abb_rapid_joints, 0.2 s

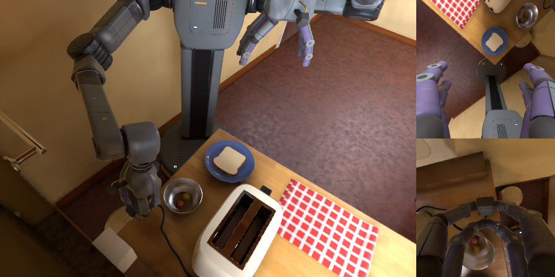R joints 69 35 -61 64 -124 89 -18, 788 -247 105, 20 -13 -97, -76 -65 -7, 29, tips 22 -24 175, 22 25 175, -22 6 175, -22 -6 175. L joints 110 45 -77 93 -73 115 -36, 518 134 451, 0 0 -100, 0 -100 0, 151, tips 22 88 176, 22 -88 176, -22 -88 176, -22 88 176. Torso joints 731. Camera 1097 -121 820, -62 11 -78, 8 99 8
T_ROB_R: MoveAbsJ [69.4,35.0,-61.2,63.6,-123.8,89.0,-17.6], vmax, fine, tool0;
T_ROB_R: g_MoveTo 28.9;
T_ROB_R: Set_thumb [22.2,-23.6,175.0];
T_ROB_R: Set_index [22.1,24.6,175.2];
T_ROB_R: Set_middle [-22.1,6.1,175.3];
T_ROB_R: Set_ring [-22.1,-6.0,175.4];
T_ROB_L: MoveAbsJ [109.7,45.3,-77.3,93.4,-73.1,115.1,-36.4], vmax, fine, tool0;
T_ROB_L: g_MoveTo 151.3;
T_ROB_L: Set_thumb [22.1,87.6,175.9];
T_ROB_L: Set_index [22.1,-87.7,175.8];
T_ROB_L: Set_middle [-22.1,-87.7,175.9];
T_ROB_L: Set_ring [-22.1,87.7,175.8];
Set_torso [730.6];

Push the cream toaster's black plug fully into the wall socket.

T_ROB_R: MoveAbsJ [71.1,36.0,-66.2,74.3,-133.6,88.1,-10.1], vmax, fine, tool0;
T_ROB_R: g_MoveTo 14.3;
T_ROB_R: Set_thumb [22.1,7.2,159.7];
T_ROB_R: Set_index [22.1,-20.0,151.1];
T_ROB_R: Set_middle [-22.1,-37.2,144.3];
T_ROB_R: Set_ring [-22.1,37.3,144.2];
T_ROB_L: MoveAbsJ [109.7,45.2,-77.4,93.3,-73.1,115.1,-36.4], vmax, fine, tool0;
